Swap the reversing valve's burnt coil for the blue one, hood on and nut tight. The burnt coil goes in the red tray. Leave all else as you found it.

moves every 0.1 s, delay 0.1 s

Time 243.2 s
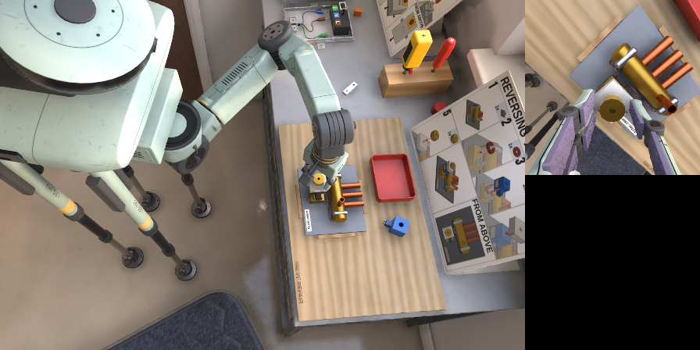C566 R534735352502600501575499433042e511709432

R500500500501532500500
R500500500501532500500
R500500499501532500500
R500500500501532500500
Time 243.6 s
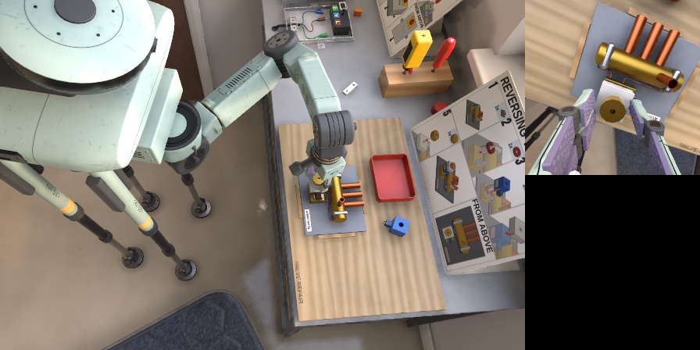C566 R534735352502600501537500407042e514715430

R500500500500525500500
R500500500500513500500
hold
R500500500
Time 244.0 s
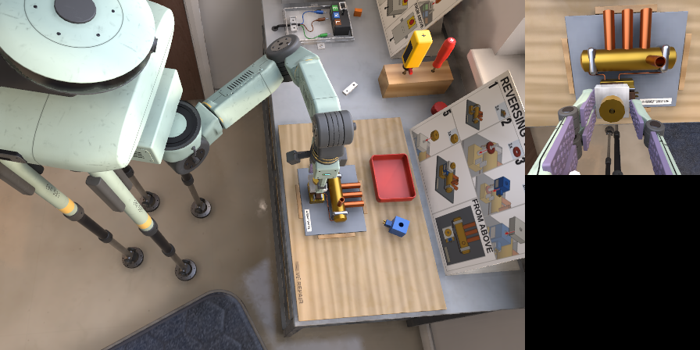C566 R534735352502600501503500400042e515717430

hold
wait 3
R500500500500500500460
R500500500500500500460
R500500500500500500460
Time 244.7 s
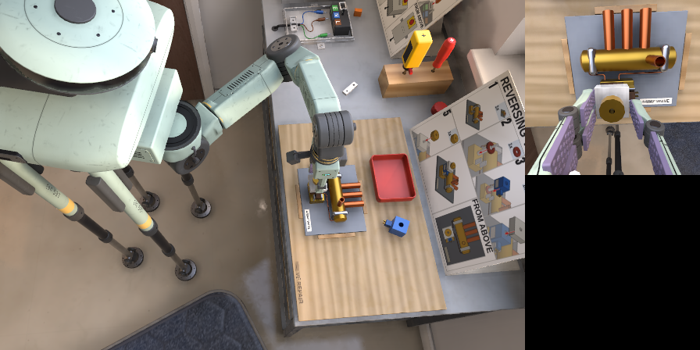C566 R534735352502600501503501400042e515717430

hold
hold
hold
hold
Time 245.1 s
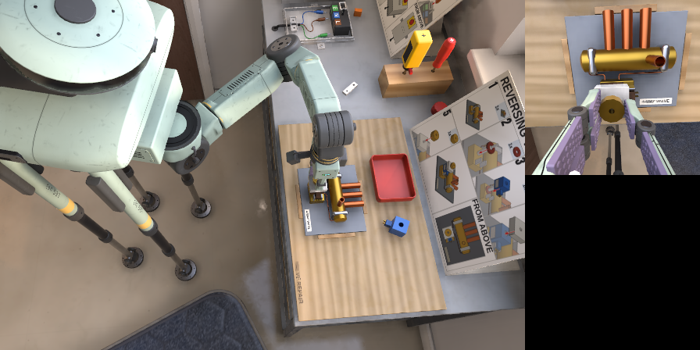C566 R534735352502600501503501400028e515717430

hold
hold
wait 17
R500500500500492500500
R500500500500477500500
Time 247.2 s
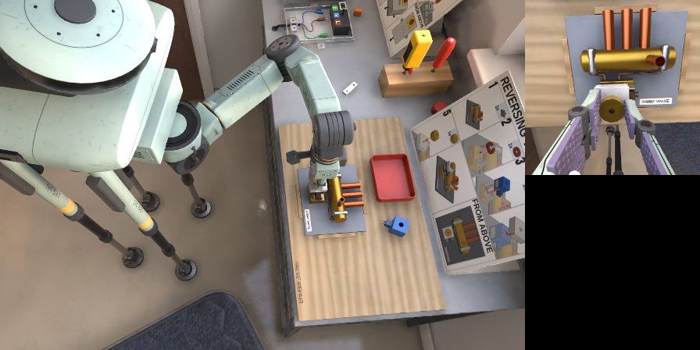C566 R534735352502600501503501400027e515717430

R500500500499466500500
R500500500499461500500
R500500500499462500500
R501500501499462500500
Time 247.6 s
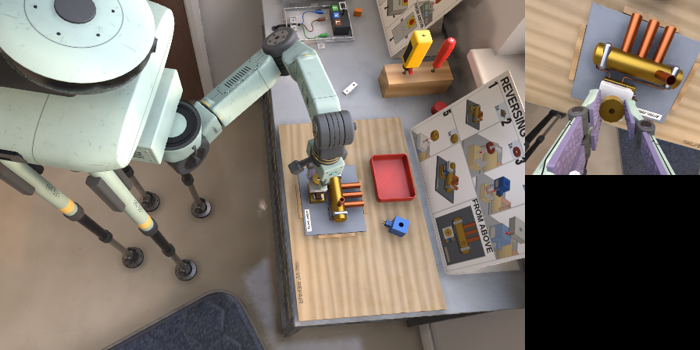C566 R534735352502600501544500410027e512711431

R500500500499462500500
R500500500499461500500
R500500500500461500500
R500500500500461500500
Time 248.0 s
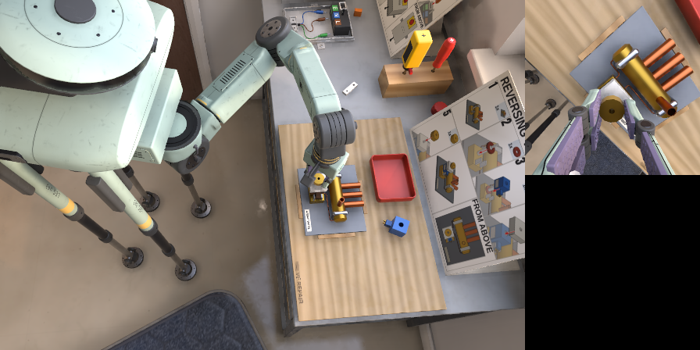C566 R534735352501600501585499447027e508704433

R500500500499461499500
R500500500499462499500
R500500501499462500500
R500500501499462500500
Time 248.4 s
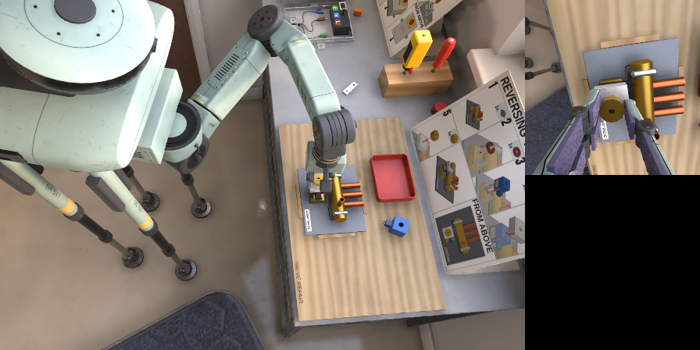C566 R534735352501600501600499501027e503696434

R500500500499462500500
R500500500500469500500
R500500500500485500500
hold
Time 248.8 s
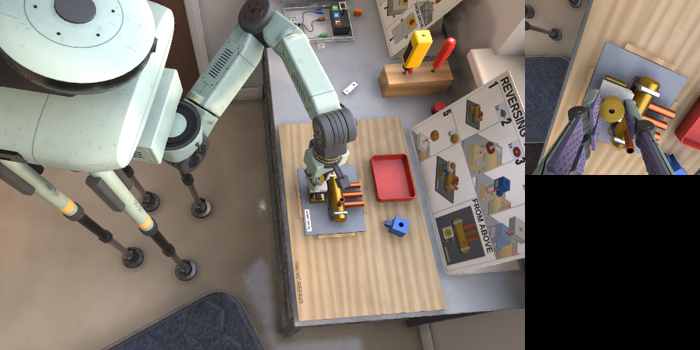C566 R534735352501600501589499546027e499689434

hold
R500500500500500500500
hold
R500499500
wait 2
R500499500
R500498500
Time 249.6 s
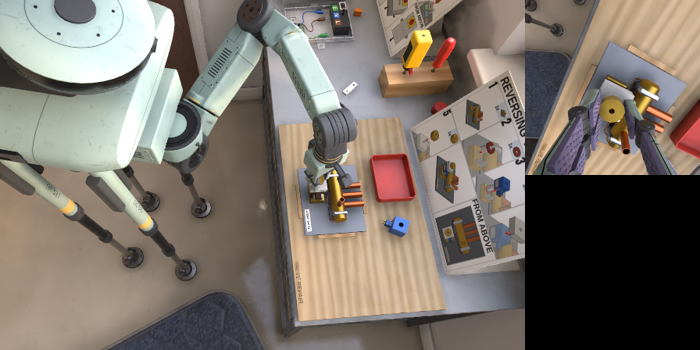C566 R534735352501600501585499553027e498688434

hold
R500499500
R500499500
hold
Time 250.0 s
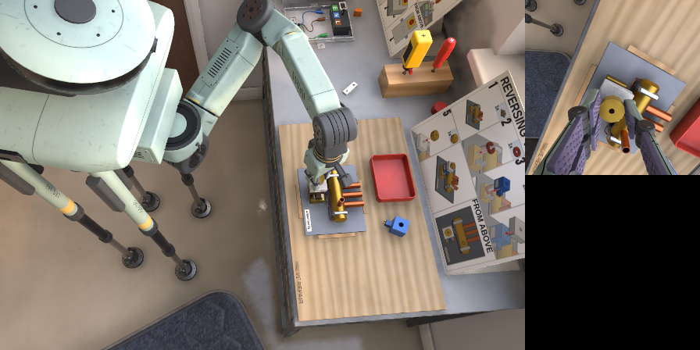C566 R534734352501600501585499553027e498688434

R500498500
hold
hold
hold
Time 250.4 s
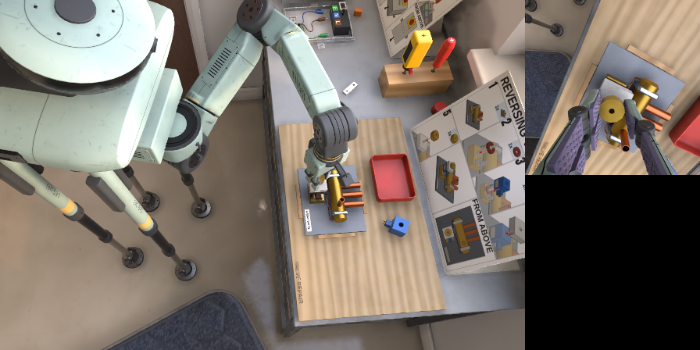C566 R534734352501600501585499553027e498688434

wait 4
R500501500
R500502500
R500502500
R500502500
R500502500
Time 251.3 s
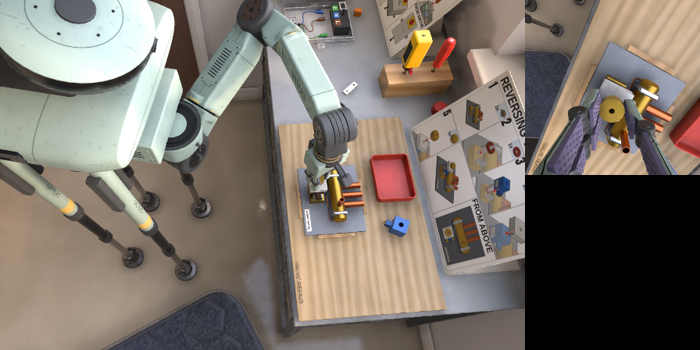C566 R534735352501600501585499553027e498688434

hold
hold
hold
R500500500500500500515
hold
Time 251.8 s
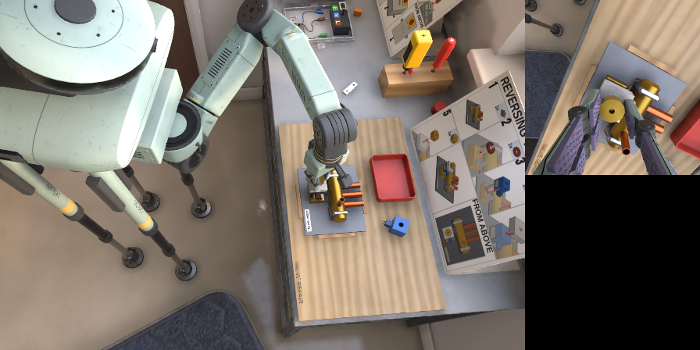C566 R534735352501600501585499553027e498688434

hold
hold
hold
hold
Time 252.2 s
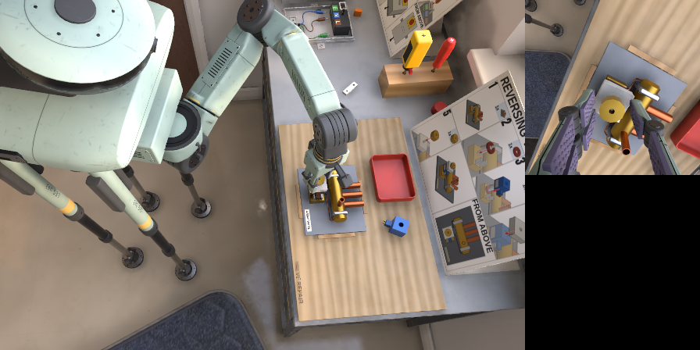C566 R534735352501600501585499553043e498688434

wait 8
R500500500500507500500
R500500500500519500500
R500500500501529500500
R499500500501532500500
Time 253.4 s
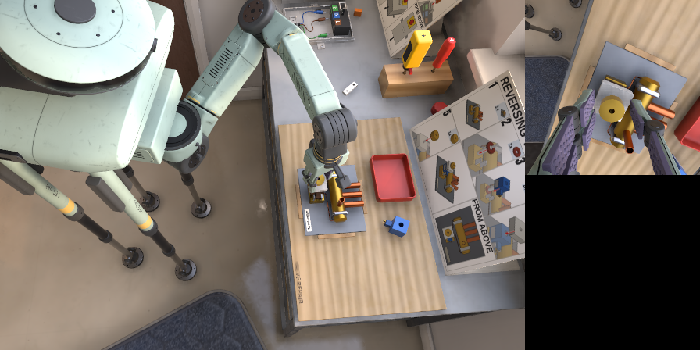C566 R534735352501600501591499542043e499690434

R499500500501533500500
R500500500500532501500
R500500500501532501500
R500500500501532500500
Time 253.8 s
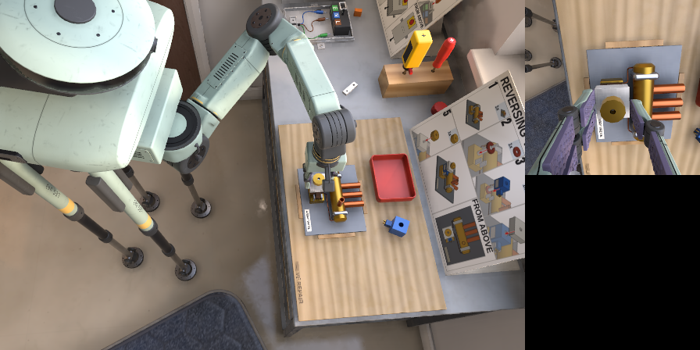C566 R534735353501600501600499497043e504697434

R500500500501532500500
R500501500500525500500
R500501499500512500500
hold
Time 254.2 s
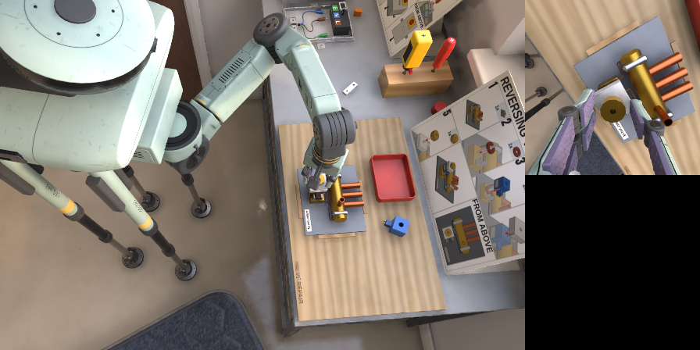C566 R534735353501600501590499456043e508703433

hold
hold
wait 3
R500500501500500500460
R500500501500500500460
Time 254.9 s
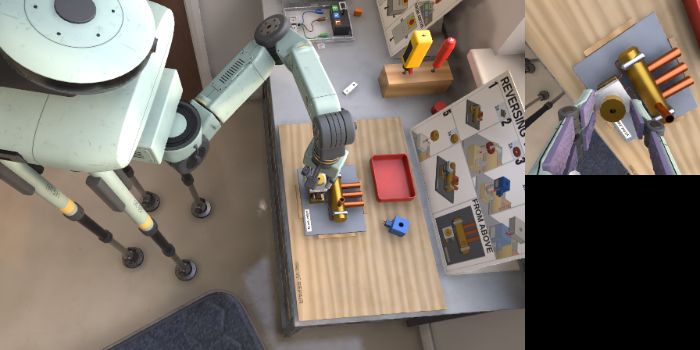C566 R534735352501600501588499453043e508703433

R500500500500500500460
R500500500500500500463
hold
hold
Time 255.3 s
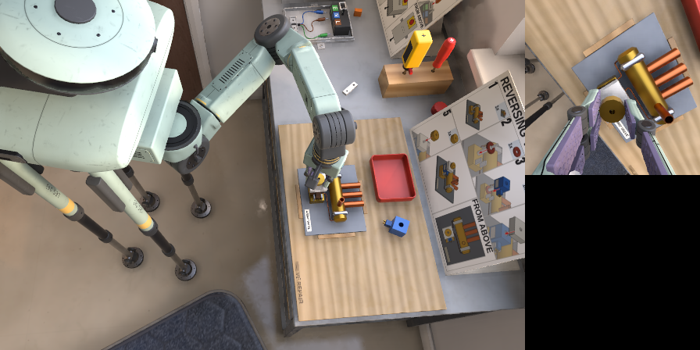C566 R534735352501600501588499453029e508704433

hold
R500500500
hold
hold
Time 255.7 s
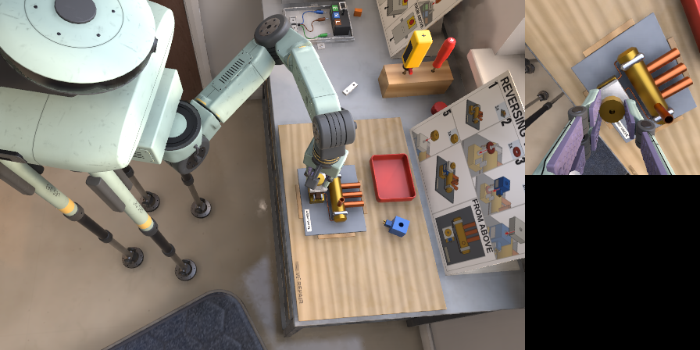C566 R534735352502600501588499453028e508704433

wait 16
R500500500500493500500
R500499500500481500500
R500499500500472500500
R500499501499468500500
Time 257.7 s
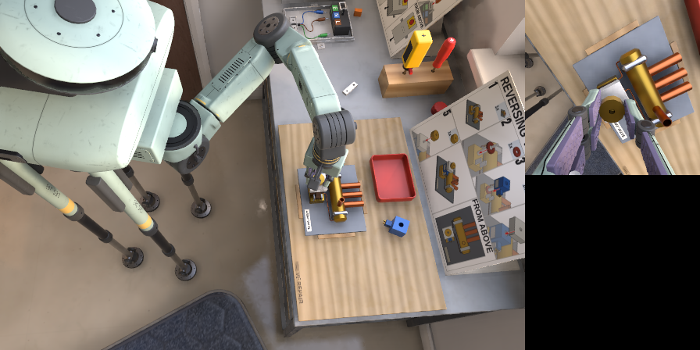C566 R534735352502600501593499464028e507702433

R499499500499467499500
R499498500499466499500
R500500500500513501500
hold
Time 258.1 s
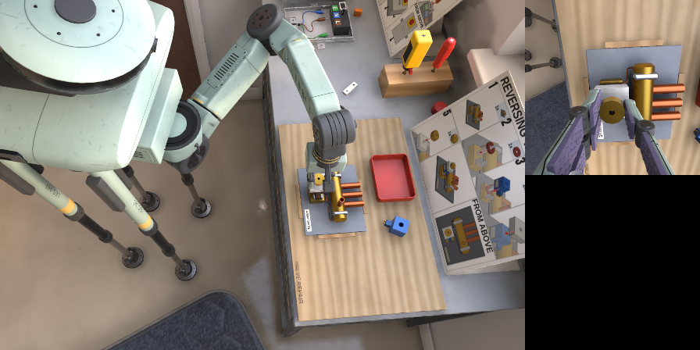C566 R534735353501600501600498509027e503695434

hold
hold
hold
R500500500500500500515
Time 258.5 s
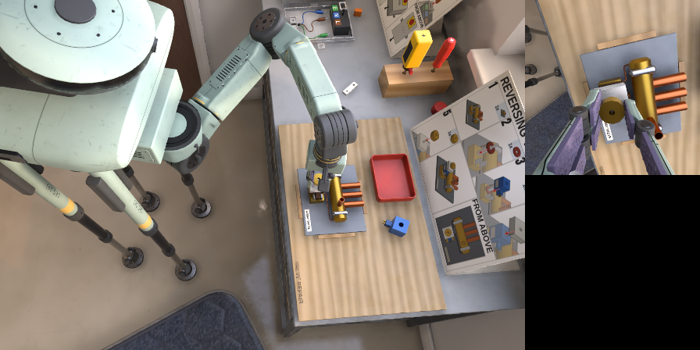C566 R534736353500600501599500486027e505699434

hold
hold
hold
hold
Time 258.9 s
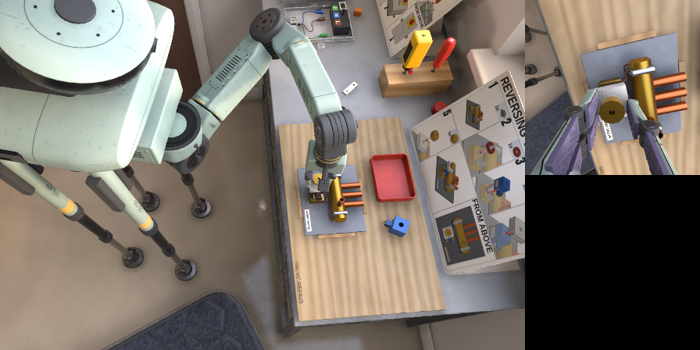C566 R534736352500600501599500486038e505699434

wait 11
R500499500
hold
hold
hold
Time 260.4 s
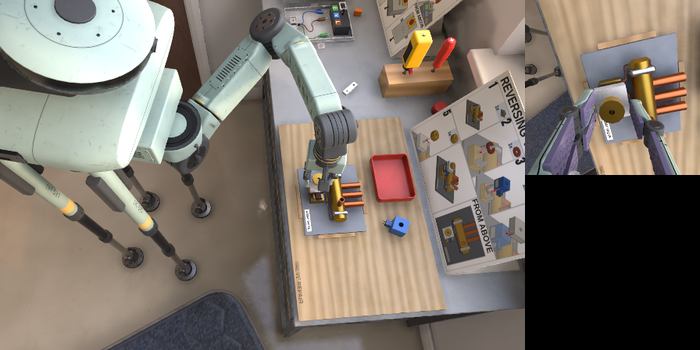C566 R534735353500600501599500486042e505699434

hold
hold
R500500500500501500500
R500500500500502500500
R499500500
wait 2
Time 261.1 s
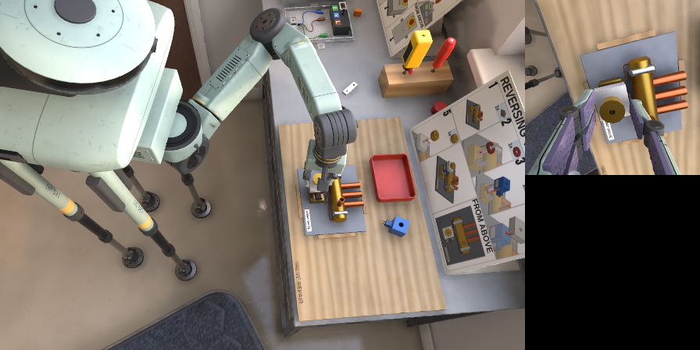C566 R534735353500600501599500484042e505699434

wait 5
R500500499500500500460
R500500499500500500460
R500500500500500500460
R500500500500500500462
hold
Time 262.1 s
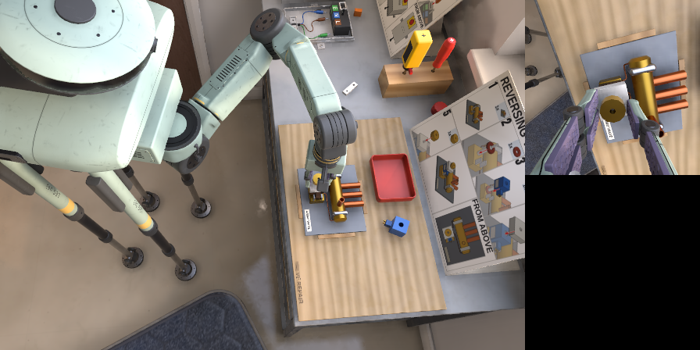C566 R534735352500600501599500484031e505699434

hold
hold
hold
hold
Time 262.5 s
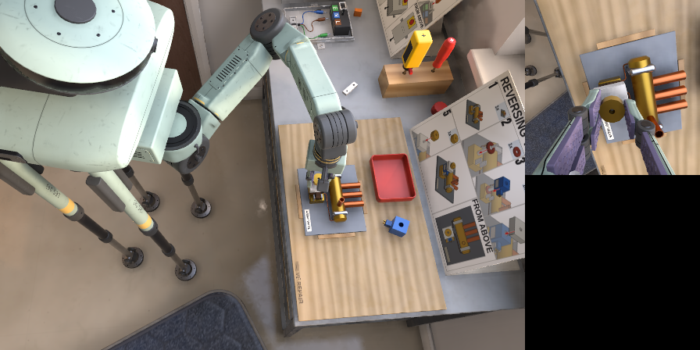C566 R534735352501600501599499484028e505699434

hold
R500500500
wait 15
R500500500500498500500
R500500500500493500500
R500500500500490500500
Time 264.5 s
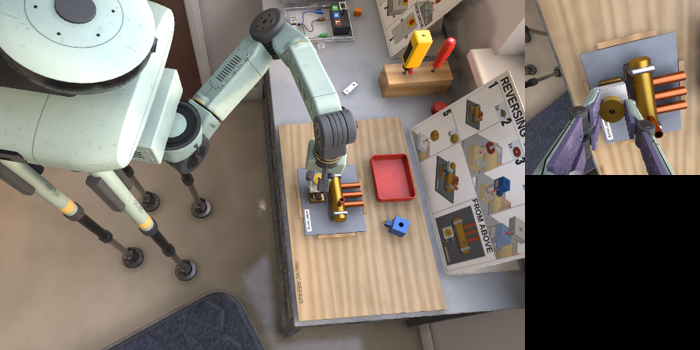C566 R534735352501600501599499486027e505699434

R500500500500489500500
R500500500499488499500
R500500499499487499500
R500500500500488499500
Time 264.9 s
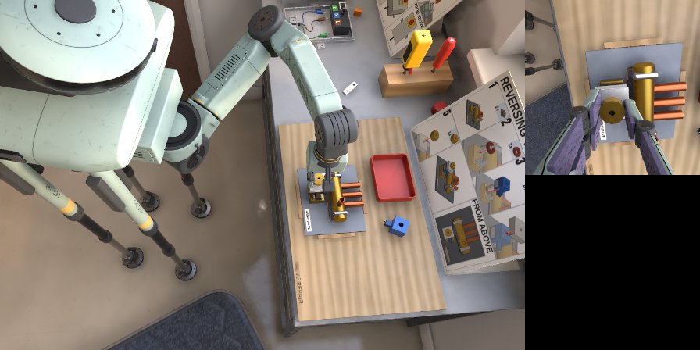C566 R534735353500600501600500501027e504697434

R501499500500488499500
R501499500500487499500
R501499499499486499500
R500499500499486500500
